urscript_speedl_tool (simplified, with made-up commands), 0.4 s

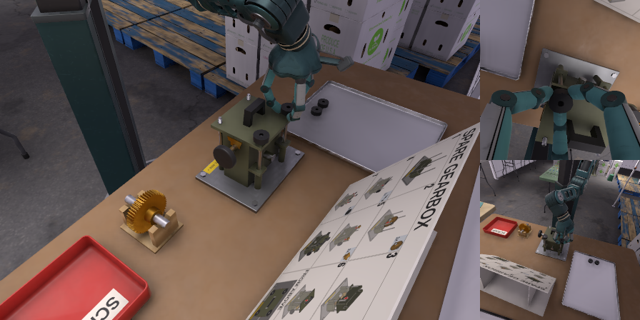R 105 410 565, 0 100 0, -75 0 -66, 23, tips 0 -19 150, 18 10 151, -17 10 150. Base. Camera 571, 1 70 71, 100 -1 0

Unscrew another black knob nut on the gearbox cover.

speedl(in_tool([0.000, 0.001, 0.001, 0.00, 0.00, 0.00]), a=5)
rq_move(213)
set_thumb([0.000, -0.088, 0.062])
set_index([0.111, 0.063, 0.106])
set_middle([-0.107, 0.061, 0.098])
set_base([0.000, 0.000, 0.000])
